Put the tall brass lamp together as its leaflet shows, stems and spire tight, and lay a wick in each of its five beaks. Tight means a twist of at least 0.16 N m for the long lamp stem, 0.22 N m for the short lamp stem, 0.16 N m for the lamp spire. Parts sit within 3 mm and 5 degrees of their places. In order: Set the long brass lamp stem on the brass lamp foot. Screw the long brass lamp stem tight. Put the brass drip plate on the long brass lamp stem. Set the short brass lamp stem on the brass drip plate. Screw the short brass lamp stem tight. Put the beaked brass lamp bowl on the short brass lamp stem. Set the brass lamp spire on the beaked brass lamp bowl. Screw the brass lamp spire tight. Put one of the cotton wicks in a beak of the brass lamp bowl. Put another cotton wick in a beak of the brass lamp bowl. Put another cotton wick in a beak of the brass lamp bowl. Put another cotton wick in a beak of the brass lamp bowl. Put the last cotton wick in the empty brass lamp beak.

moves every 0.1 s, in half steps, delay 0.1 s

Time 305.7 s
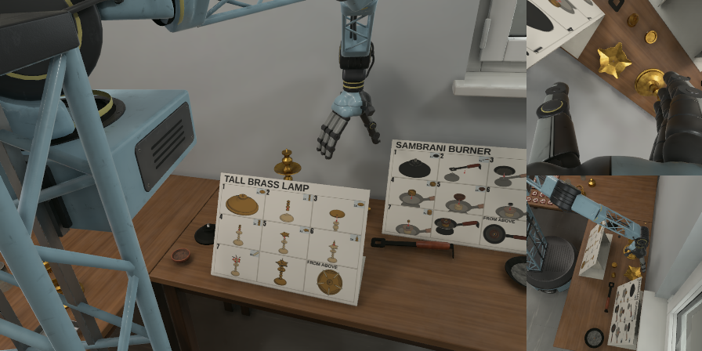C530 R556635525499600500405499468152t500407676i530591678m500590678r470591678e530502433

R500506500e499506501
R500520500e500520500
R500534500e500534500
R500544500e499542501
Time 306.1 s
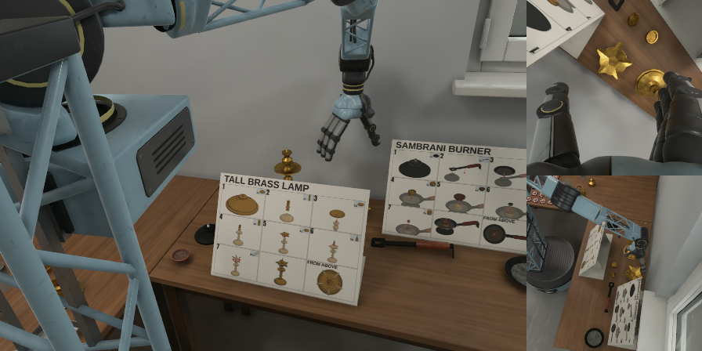C530 R556638525499600500405499468152t500407676i530591678m500590678r470591678e530504433

R500554500e499552501
R499552501e500552500
R500546500e500546500
R500542500e500542500
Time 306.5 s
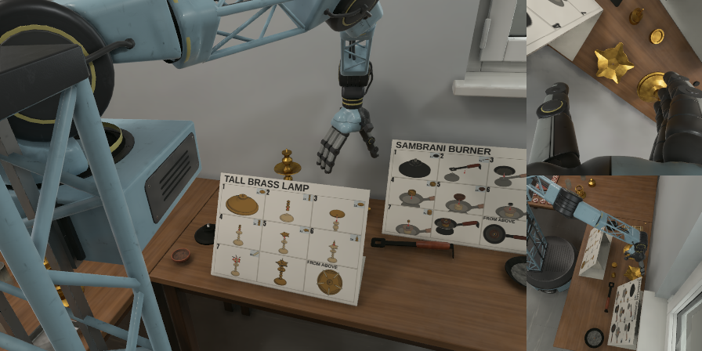C530 R556649525499600500405499468152t500407676i530591678m500590678r470591678e530514433

R499540499e501540499
R500536500e500536500
R501536499e500536500
R500540500e500540497
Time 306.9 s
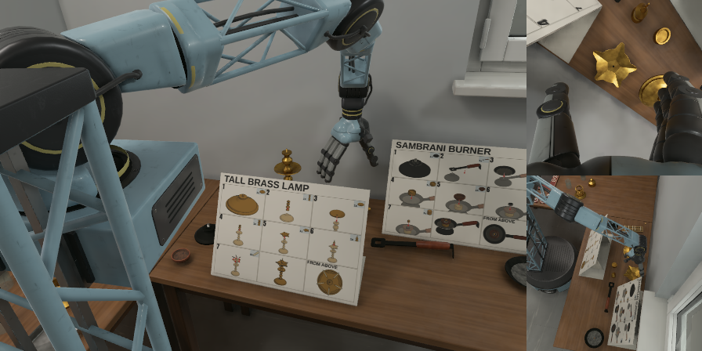C530 R556658525499600500405499468152t500407676i530591678m500590678r470591678e530522433

R500542500e500544500
R500546500e500546500
R500542500e500542500
R500532500e499532499
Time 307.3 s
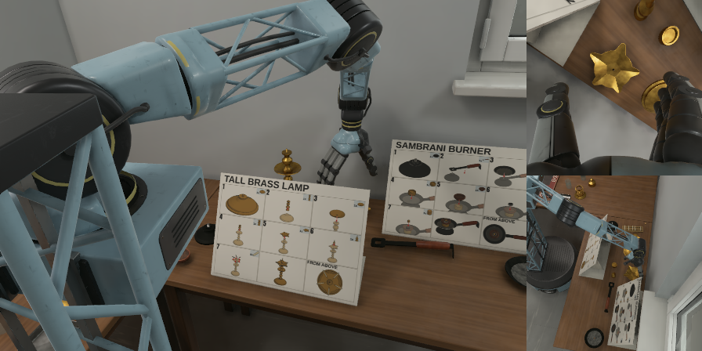C530 R556667525499600500405499468152t500407676i530591678m500590678r470591678e530532433

R500518500e500520497
hold
hold
hold
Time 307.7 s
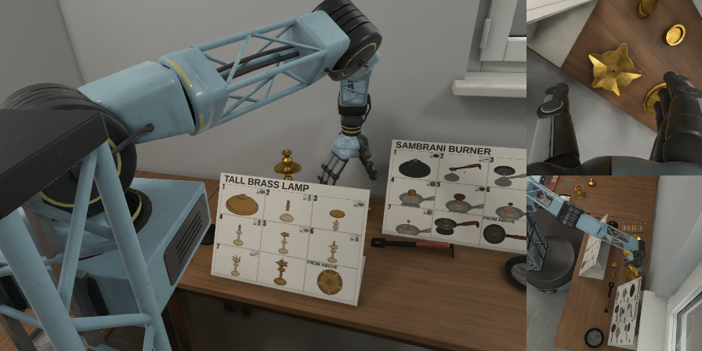C530 R557670525500600500405500468152t500407676i530591678m500590678r470591678e530536433

hold
hold
R500506500
R500510500
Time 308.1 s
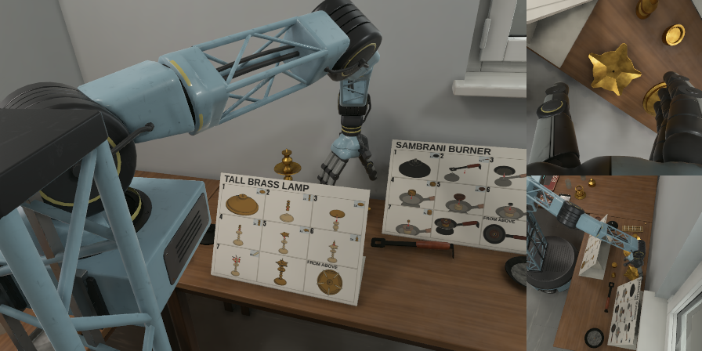C530 R556670525499600500405499468152t500407676i530591678m500590678r470591678e530536433

R500518500
R500524500500500503500
R500536500
R500546500499500504500
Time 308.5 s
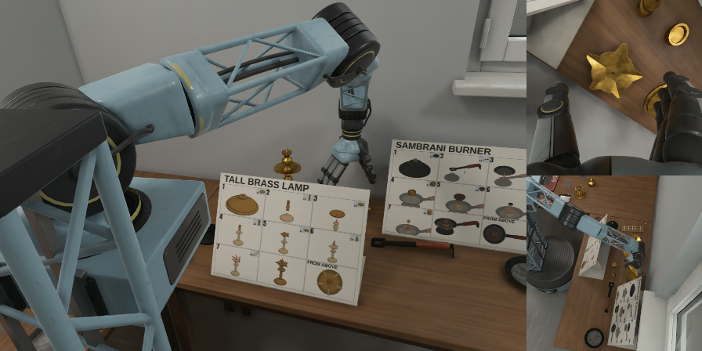C530 R556674525498600500405498468152t500407676i530591678m500590678r470591678e530540433

R500550500
R501550501499500501500
R503548500
R501550499
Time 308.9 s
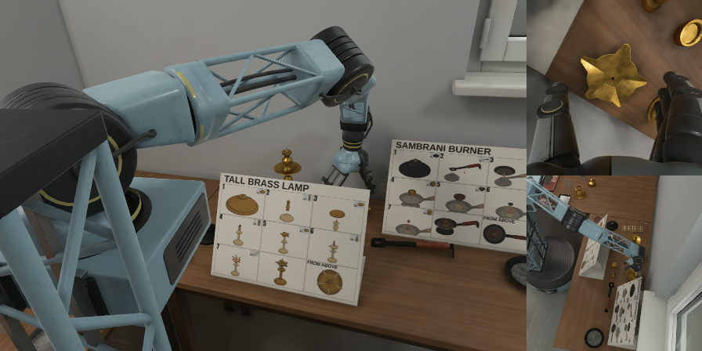C530 R557685525496600498405496468152t500407676i530591678m500590678r470591678e528550435

R501542499
R500532500
R499522499
R499514499
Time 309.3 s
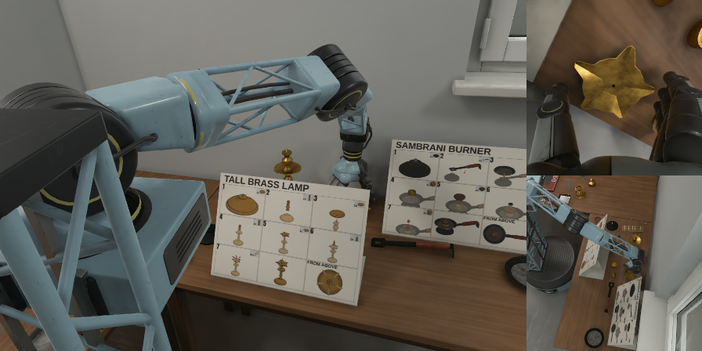C530 R557693525496600498405496468152t500407676i530591678m500590678r470591678e526558437

hold
hold
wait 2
R499502499
hold
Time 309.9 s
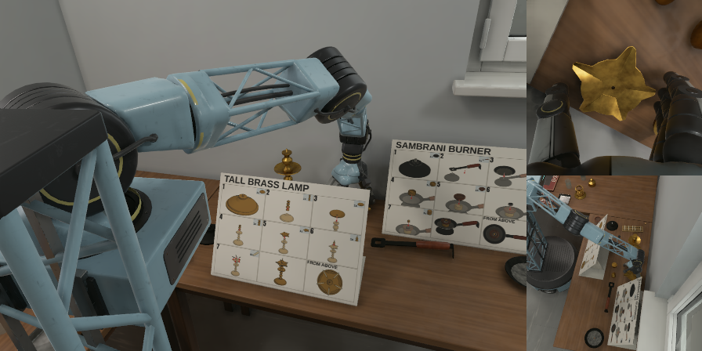C530 R557694525496600499405496468152t500407676i530591678m500590678r470591678e526559437

hold
hold
Rt500495496i500502498m500506497r500499499
Rt500496498i500489504m500506498r500489504
Rt500508504i500489504r500489504
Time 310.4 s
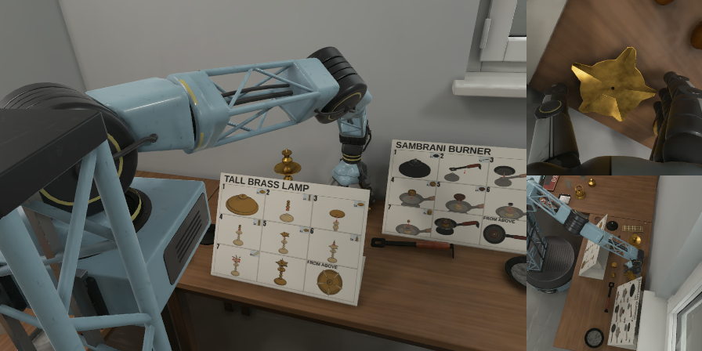C530 R556695525496600499405496468152t500406675i530591678m500593677r470589678e526559437

Rt500513506i500489504r500489504
Rt500509504i500489503r500489503
Ri500489503m500499500r500489503
R500500500i500489503r500489503
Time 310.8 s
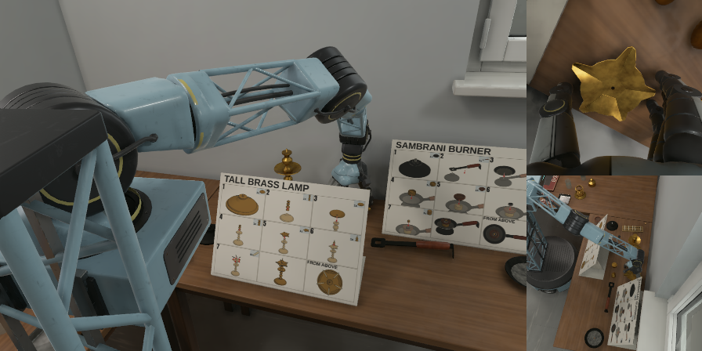C530 R557695525496600499405496468152t500414679i530576683m500596676r470575683e526559437

Ri500490502r500489502
hold
Ri500495500r500495500
Ri500496500r500496500
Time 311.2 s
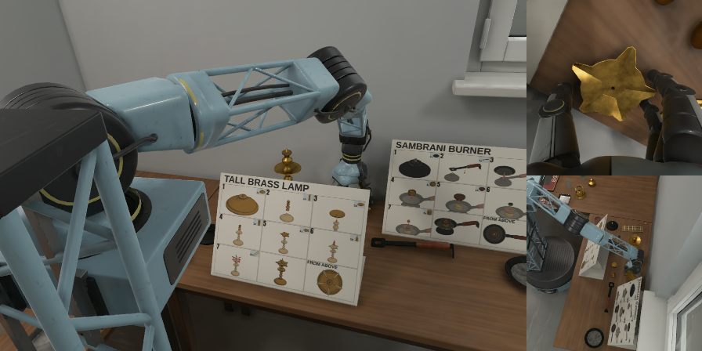C530 R557695525497600499405496468152t500414679i530563685m500595676r470562685e526559437

Ri500496500r500496500
Ri500496500r500496500
hold
R500502500t500501500i500497500
Ri500497500r500499500
hold
Ri500498500r500500499
Ri500498499
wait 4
Ri500499500
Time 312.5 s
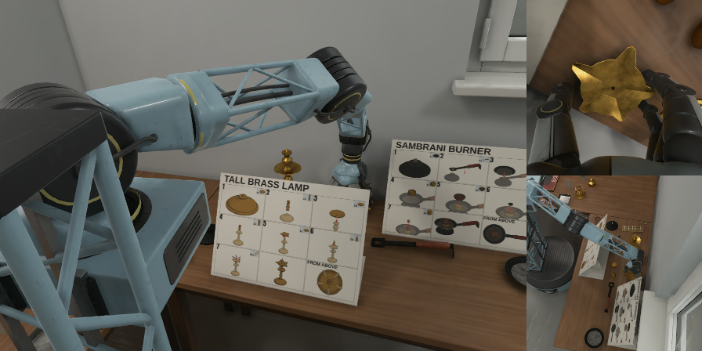C530 R556695525496600499405496468152t500414679i530554683m500595676r470557684e526559437

Rr500499500
Rr500498500
hold
Ri500498499
Rr500498499
hold
Rr500498500
hold
Ri500499500
Ri500498499
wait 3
R500498500500500500500
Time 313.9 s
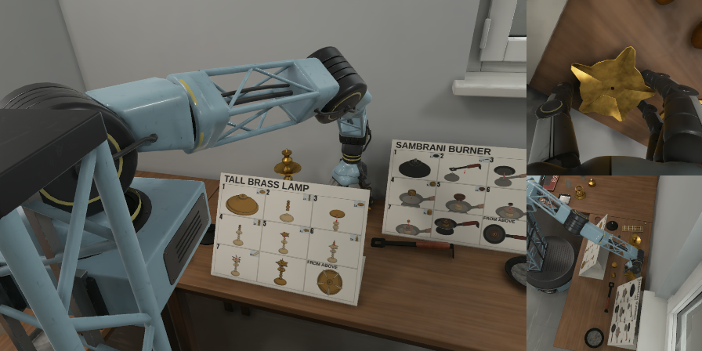C530 R557695525497600499405496468152t500414679i530553682m500595676r470555684e526559437

hold
R500494500501500499500
R500492500i500498499
R500500500500500500500
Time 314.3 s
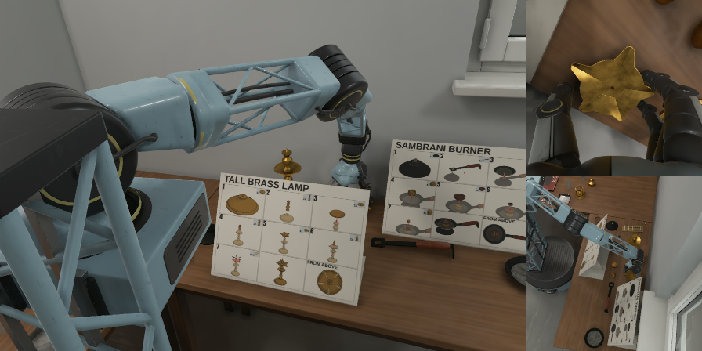C530 R556694525497600500405497468152t500414679i530553682m500595676r470555684e526558437

R500506500499500501500
hold
hold
Ri500499500
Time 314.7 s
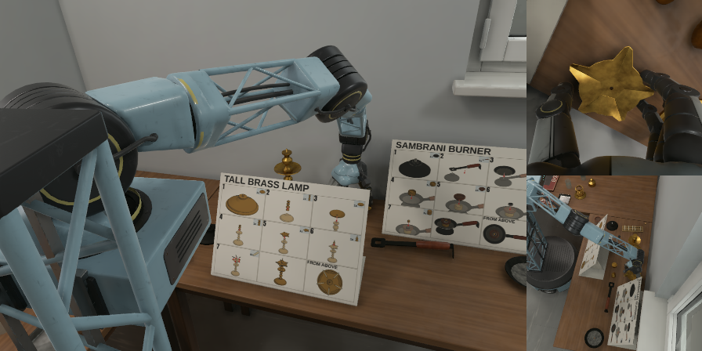C530 R556695525497600499405497468152t500414679i530552681m500595676r470555684e526559437

Rt500497500i500511500r500504498
hold
Rt500497499i500511499r500504498
Ri500504500r500504498
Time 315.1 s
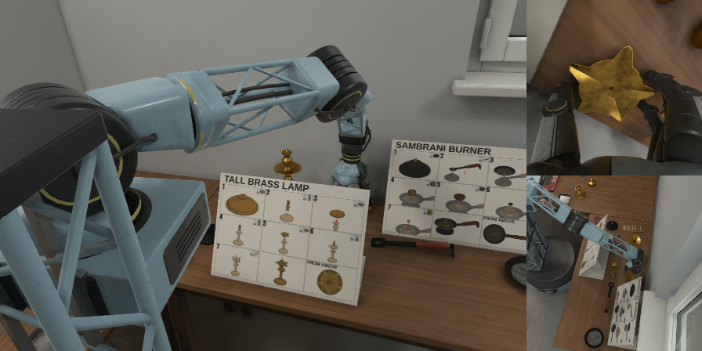C530 R556695525497600499405497468152t500412679i530561682m500595676r470558682e526559437

Rt500501500i500501500r500504498
Ri500499500r500504498
Rr500504498
Ri500499500
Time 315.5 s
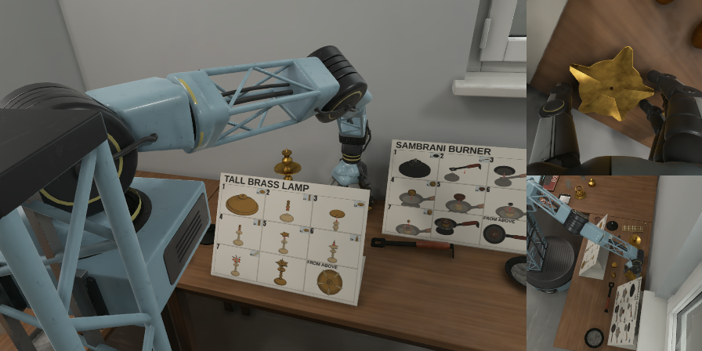C530 R557695525497600499405497468152t500412679i530563681m500595676r470562680e526559437

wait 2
R500498500
R500496500
R500494500
R500494500t500497499i500501499
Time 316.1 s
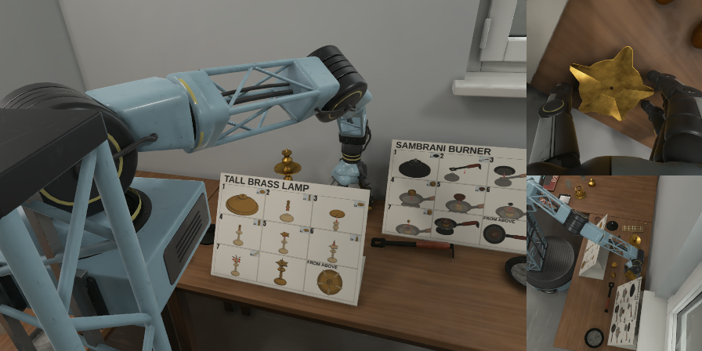C530 R556694525497600499405497468152t500412679i530563681m500595676r470565679e526559437

R501494501t500496498i500503498
Rt500496498
Ri500502498
Rt500498499i500500499
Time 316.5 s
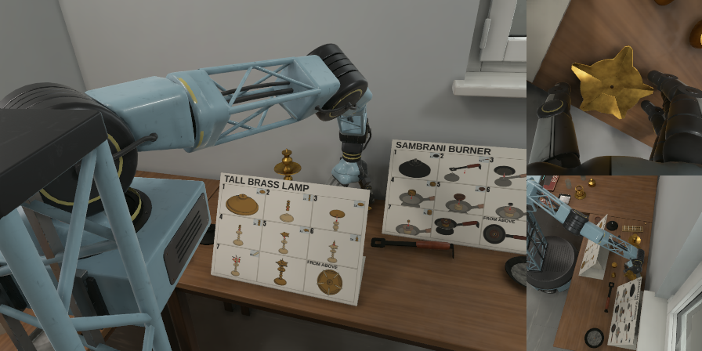C530 R557693525497600499405497468152t500409677i530565680m500595676r470565679e526558437

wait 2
Rt500494496i500489501r500489501
Rt500503501
Rt500511504i500489500r500489500
Rt500514506i500489500r500489500
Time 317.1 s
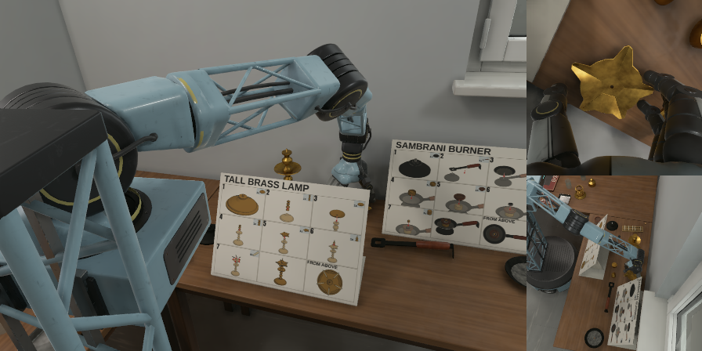C530 R557693525497600499405497468152t500407676i530556680m500595676r470555679e526558437

Rt500511504i500489500r500489500
Rt500508502i500489499r500489499
Rt500505501i500489499r500489499
Rt500506501i500489499r500489499
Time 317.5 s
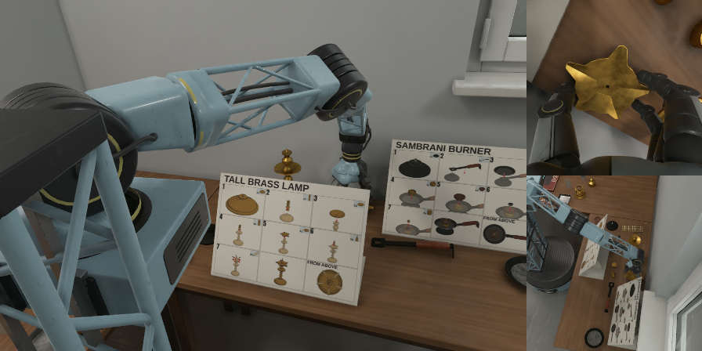C530 R557693525497600499405497468152t500419680i530545679m500595676r470545679e526558437

Rt500509502i500489499r500489499
Rt500513503i500489498r500489498
Rt500517504
Rt500518505
hold
R500498500
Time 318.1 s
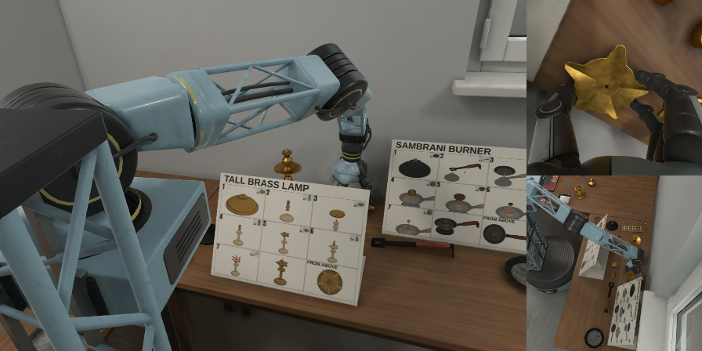C530 R557693525497600499405497468152t500419680i530542679m500595676r470542679e526558437

hold
R500496500
R500494500
R500492500
R500494500
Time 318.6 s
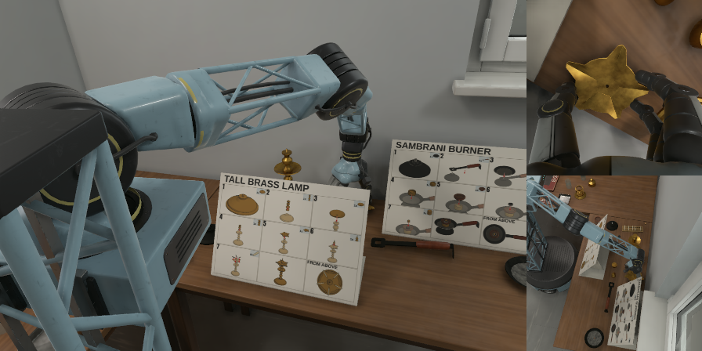C530 R557693525497600499405497468152t500420680i530543679m500595676r470542679e526557437

R499494499
R499494499
R499494499
R500500500t500510502
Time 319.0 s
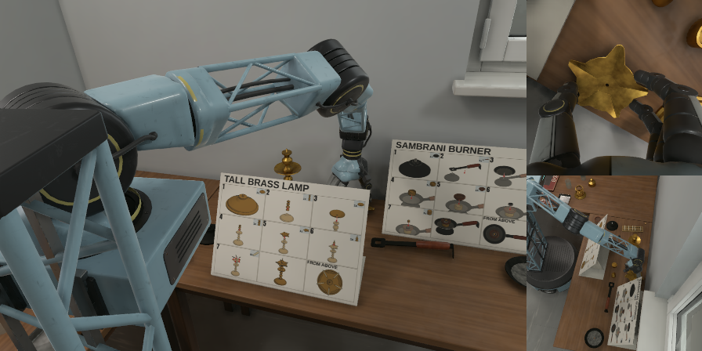C530 R557691525497600499405497468147t500425682i530539678m500595676r470539678e526555437

R501500501t500505501i500496499r500496499
R500496500t500505501
Rt500506501
hold
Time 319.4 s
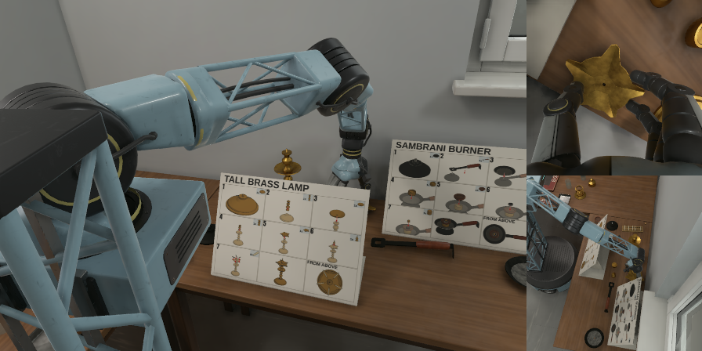C530 R557690525497600499405497468140t500433684i530534677m500595676r470534677e526555437

hold
hold
Rr501497500
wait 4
R500498500
hold
hold
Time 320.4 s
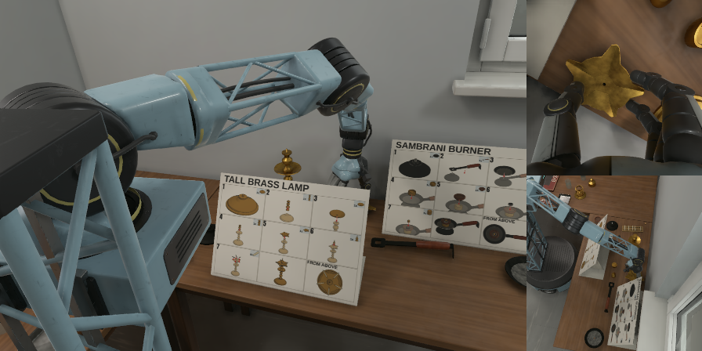C530 R557690525497600499405497468139t500433684i530534677m500595676r470534678e527555436

Rt500499500i500511501r500511501
Rt500499500
Rt500499500i500511501r500511501
Ri500511501r500511501
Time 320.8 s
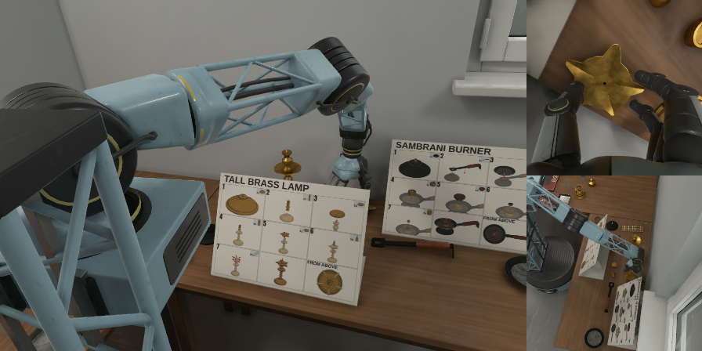C530 R557690525497600499405497468139t500433684i530543678m500595676r470543679e527555436

Ri500511500r500511500
Ri500510500r500510500
Ri500509499r500509499
Ri500508499r500508499
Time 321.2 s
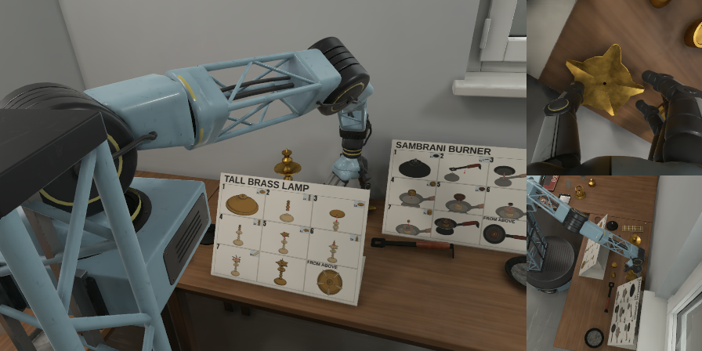C530 R557690525497600499405497468139t500433684i530555679m500595676r470555679e527555436

hold
hold
hold
R500496500
R500492500
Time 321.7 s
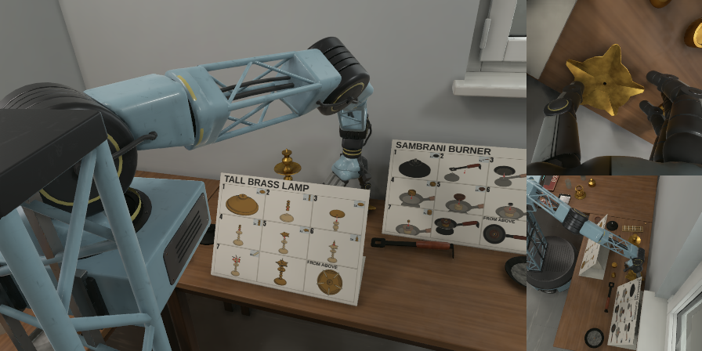C530 R557690525497600499405497468139t500433684i530562678m500595676r470561678e527555436

R501488499
R503486500500504500500
R506488500499510501500
R508490500499516501500
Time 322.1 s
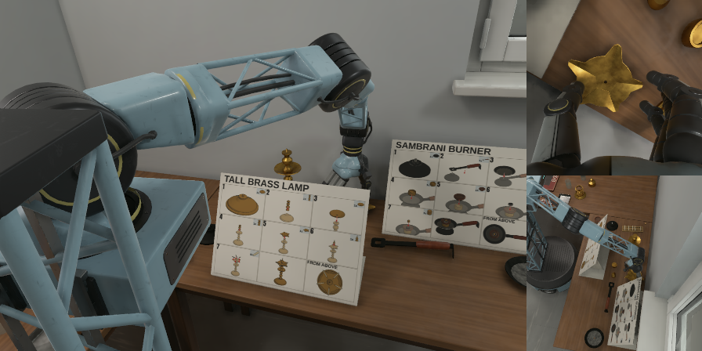C530 R557688525497600499405497469139t500433684i530562678m500595676r470562678e527553436

R510494501500520500500r500501500
R513494501500520500500
R511496503499522501500
R511496503499522501500
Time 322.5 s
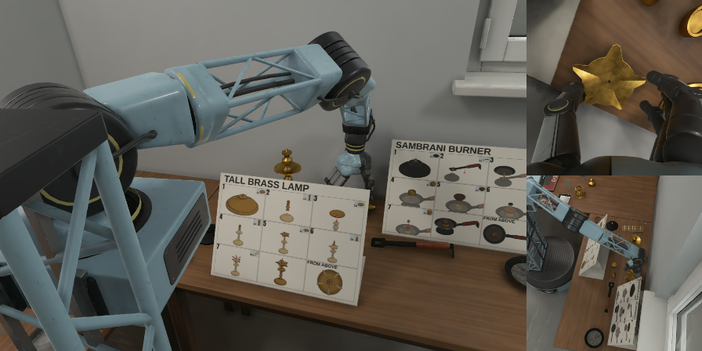C530 R559686525497600499402497482139t500433684i530562678m500595676r470562678e527552436

R508496503500516500500
R507496501501512499500
hold
R501498501500502500500
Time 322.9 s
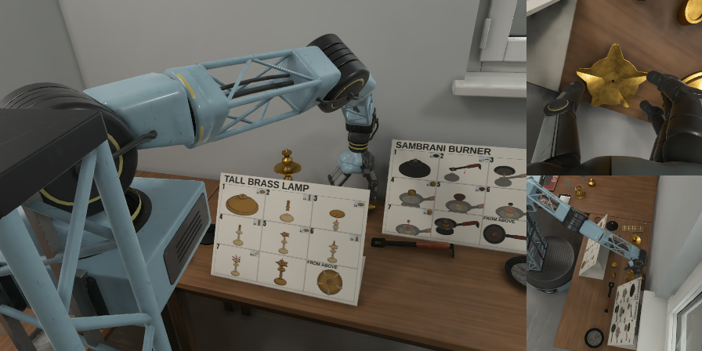C530 R561685526496600500400496495139t500433684i530562678m500595676r470562678e526553437

R500498500
hold
Rt500501500i500501501r500501500
Rt500496499i500511501r500509500
Rt500488497i500531497m500498501r500528497
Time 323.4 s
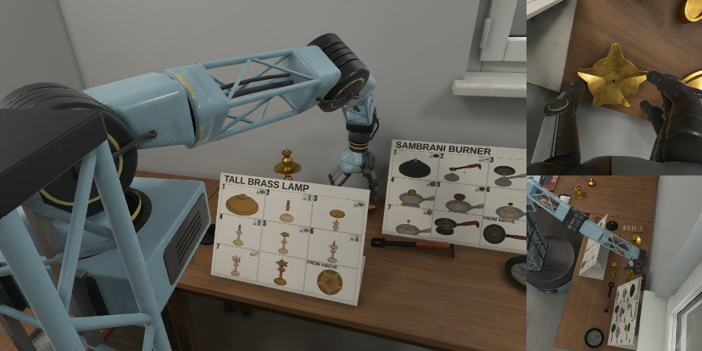C530 R562685526496600500400496496139t500433684i530562678m500595676r470562678e526553437

Rt500481495i500545489m500496502r500543490
Rt500482494i500542484m500496502r500546483
Rt500485494i500531483m500497501r500533483
Rt500490496i500517488r500517488
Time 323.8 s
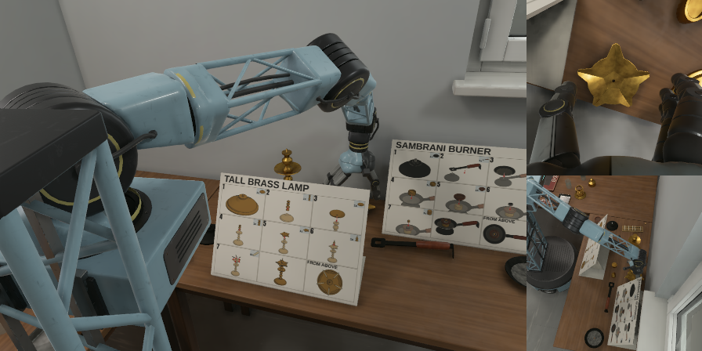C530 R562685526496600500400496496152t500417680i530607669m500592678r470606669e526553437

Rr500508494
Ri500503497
Rt500501499m500498500
R500502500t500505500m500495500
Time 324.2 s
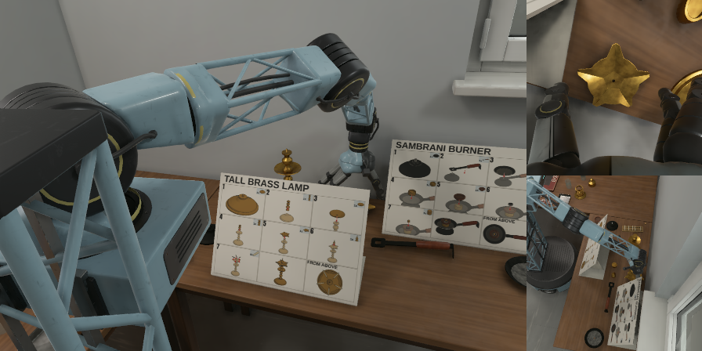C530 R562685526496600500400496496152t500408676i530624658m500591678r470625657e526553437

R501506501m500495500
R503510503t500504500m500495500
R504514504t500504500m500496500
R504518507t500502500m500496501
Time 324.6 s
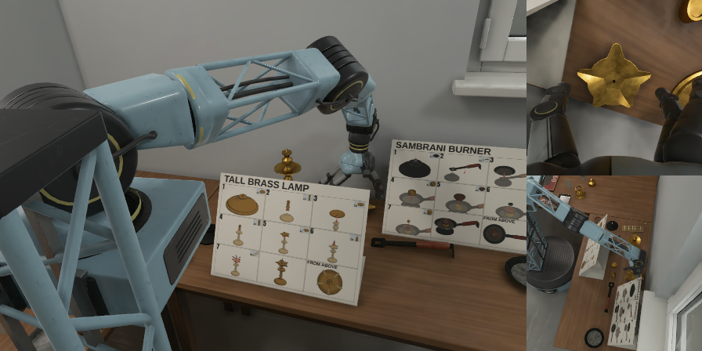C530 R562686526496600500400496496148t500413676i530624657m500584678r470625657e526555437

R504522507t500510503i500495504m500483504r500495504
R503522506t500501500i500501500m500500499r500499500
R501520501t500504501i500499501m500494501r500499501
R500520500t500497498i500502498m500508498r500503498
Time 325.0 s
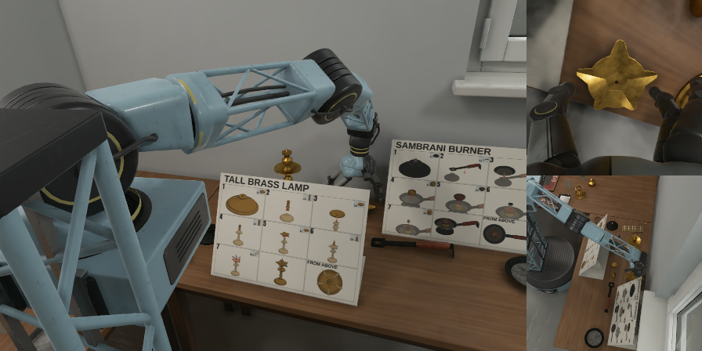C530 R563690528496600499400496496131t500419678i530623659m500574680r470622659e524561439

R501518501
R500514500
R500508500m500502499
hold
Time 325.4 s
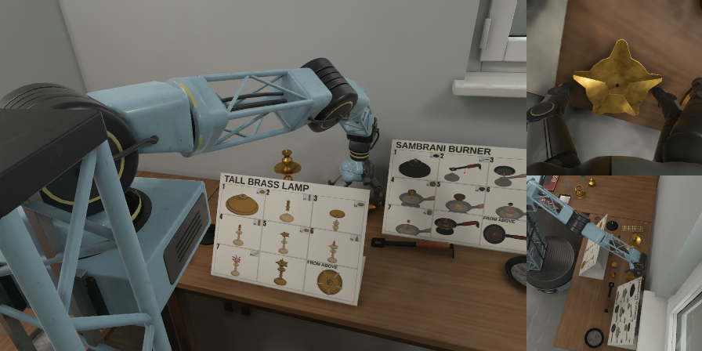C530 R563694528496600499400496496141t500417676i530624657m500581679r470625657e522565439

hold
R500500500
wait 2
Rt500505500m500497500
Rt500506500m500495500
hold
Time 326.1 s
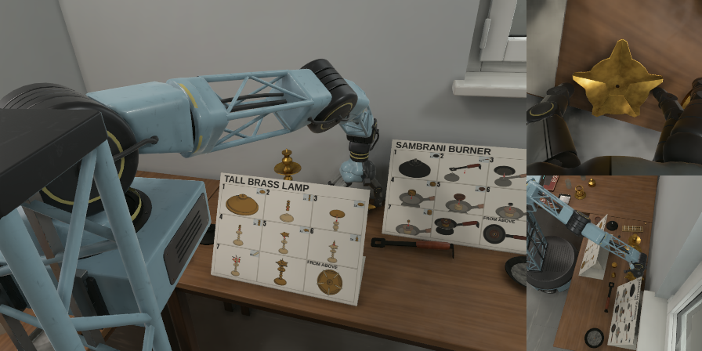C530 R563695528496600500400496496137t500419676i530624657m500579678r470625657e522565439

Rm500496500
Rt500501500m500496500
Rt500502500m500496500
Rt500503500m500496500
Rt500503500m500495500
Rt500503500m500495500
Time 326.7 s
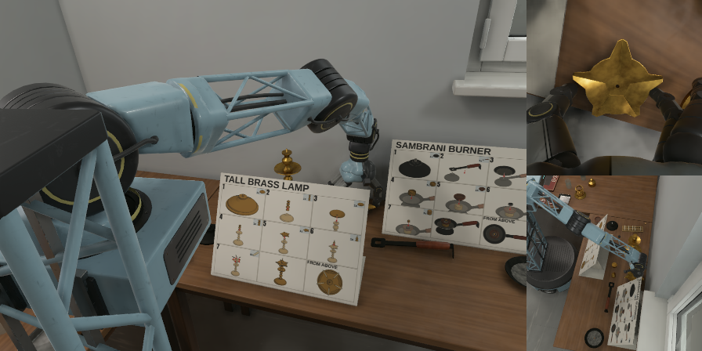C530 R563695528496600500400496496125t500424676i530624657m500572678r470625657e522565439

Rt500503500m500501500
Rt500503500
Rt500503500
Rt500503500
Rt500503500
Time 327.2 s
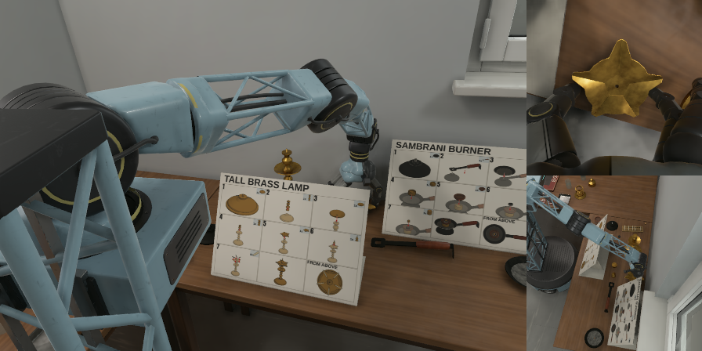C530 R563695528496600500400496496120t500429676i530624657m500572678r470625657e522565439

Rt500503500
hold
Rt500502500
hold
Rt500502500
hold
hold
Rt500501500
Rt500501500
hold
Rt500502500
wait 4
Rt500498500
Rt500500501i500499501m500493501r500499501
Rt500498500i500501500m500499500r500500499
Rt500502500
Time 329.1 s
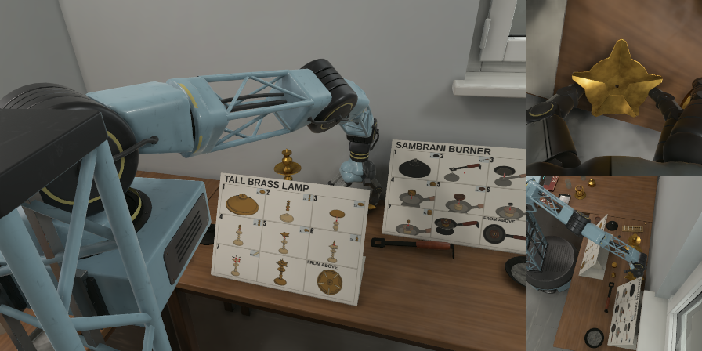C530 R563695528496600500400496496113t500434676i530624657m500571678r470625657e522565439

Rr500501499
Ri500499501
hold
Rt500501500
hold
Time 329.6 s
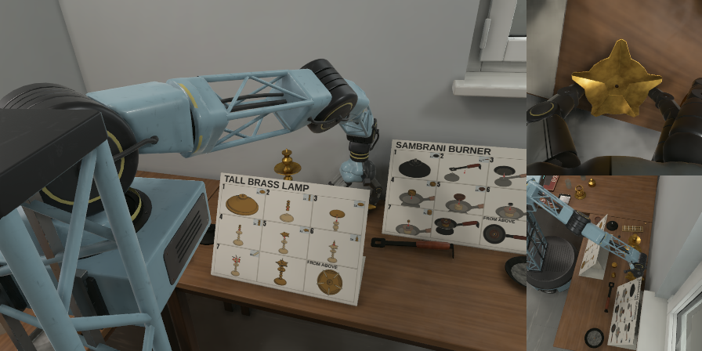C530 R563695528496600500400496496111t500436676i530625657m500571678r470622659e522565439

hold
Rt500501500
hold
Rt500499500m500495500r500502498
Rt500506500i500497503m500485501r500499501
Rt500499500i500499500m500501500r500502498
Rt500497500i500500499m500499500
Rt500504501i500498501m500489501r500501499
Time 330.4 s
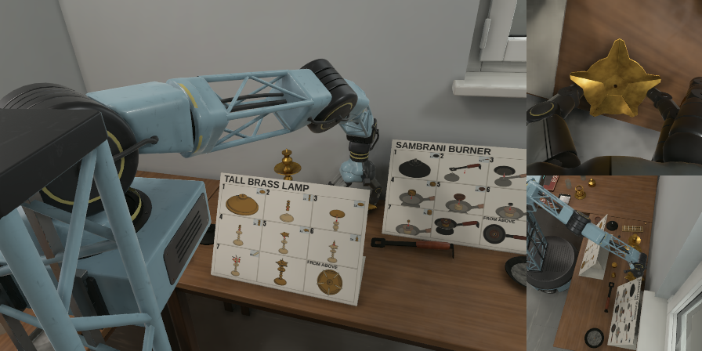C530 R563695528496600500400496496109t500436676i530623659m500568678r470622660e522565439

Rt500512500i500495504m500477500r500497502
Rt500516500i500493505m500474500r500493505
Ri500492506r500493506
Rt500517500i500492506m500474499r500496503
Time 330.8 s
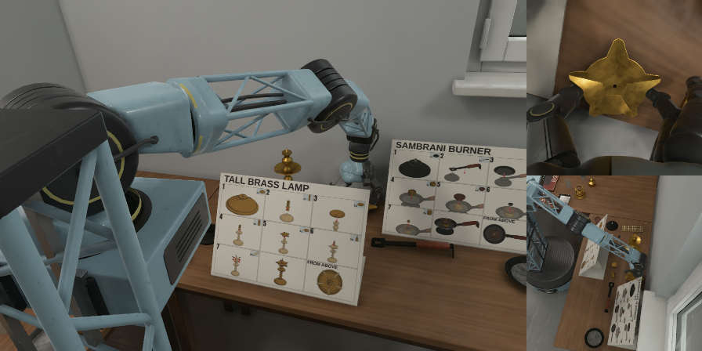C530 R563695528496600500400496496104t500437676i530617662m500564679r470613667e522566439

Ri500493505r500498501
Ri500492505m500475499r500498502
Ri500492505r500496502
Ri500492504
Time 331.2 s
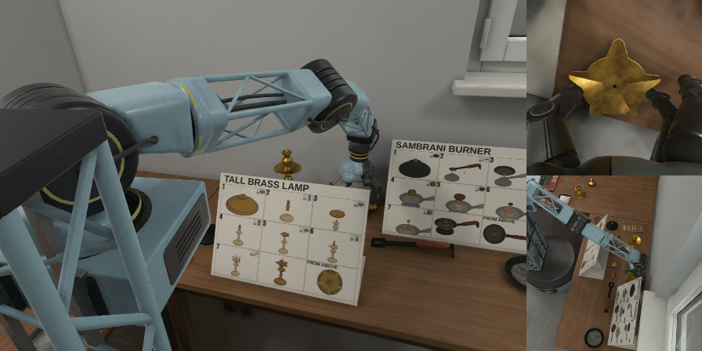C530 R563695528496600500400496496104t500436676i530608669m500564678r470610669e522566439

Ri500493504r500499501
Ri500494503
hold
Ri500495503
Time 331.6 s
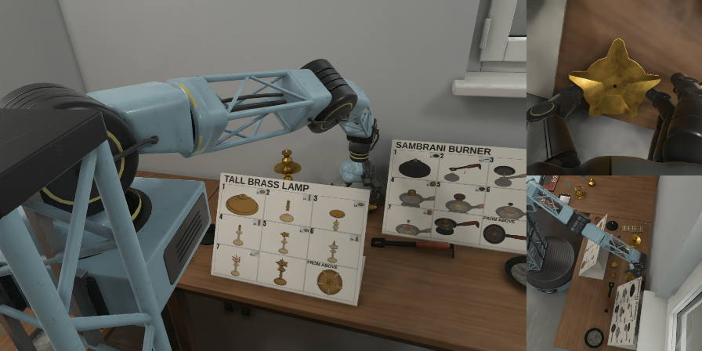C530 R563695528496600500400496496104t500436676i530599673m500564678r470605672e522566439

R499496499
R499494499
R499492499
R499490499
